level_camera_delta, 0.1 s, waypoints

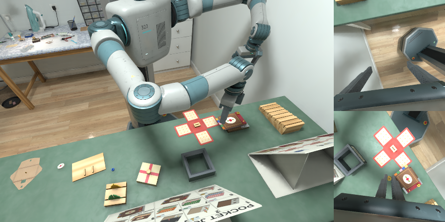R 230 585 504, -1 100 0, 51 1 86, 15. L 411 595 901, -12 97 20, -98 -8 -20, 128. Base. Camera 707, -3 72 70, 100 4 0

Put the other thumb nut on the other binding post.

R580500540500469498494 L499500499 B500500500
